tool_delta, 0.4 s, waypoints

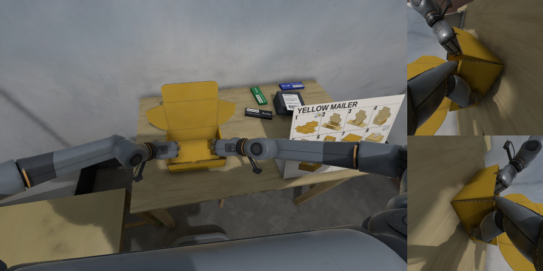R 76 632 391, -8 75 65, -99 -1 -11, 5, tips 15 36 123, 24 57 123, 6 58 124, -14 58 121. L -143 635 371, -8 82 57, -99 -1 -13, 3, tips 15 -32 124, 24 -51 123, 6 -52 122, -13 -52 120. Base. Head -6 54. Camera 664, 0 81 58, 100 0 0

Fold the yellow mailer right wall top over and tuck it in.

R502490504500498499495t502513496i500495498m500497499r500499499 L501494501500500499497t506463483i498520489m500508495r500506497 B500500500
